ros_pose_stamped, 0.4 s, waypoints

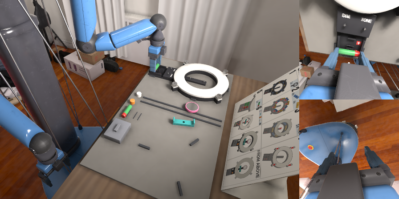R 136 -214 553, 0 0 -100, 0 -100 0, 94. L 288 388 806, 0 0 -100, 9 -100 0, 64. Base. Camera 658 -408 1393, -32 65 -69, 88 47 3
right_pose: {position: {x: 0.1360, y: -0.2140, z: 0.5533}, orientation: {x: -1.000, y: 0.000, z: 0.000, w: 0.000}}
right_gripper: {position: 0.0940}
left_pose: {position: {x: 0.2880, y: 0.3879, z: 0.8063}, orientation: {x: -0.999, y: -0.043, z: 0.001, w: 0.001}}
left_gripper: {position: 0.0638}
base: {forward: 0.0000, left: 0.0000, turn_left: 0.000}

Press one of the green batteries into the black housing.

right_pose: {position: {x: 0.1362, y: -0.2141, z: 0.5536}, orientation: {x: -1.000, y: 0.000, z: 0.000, w: 0.000}}
left_pose: {position: {x: 0.2881, y: 0.3878, z: 0.8041}, orientation: {x: -0.999, y: -0.036, z: 0.000, w: 0.000}}
left_gripper: {position: 0.0788}
base: {forward: 0.0005, left: -0.0001, turn_left: 0.000}
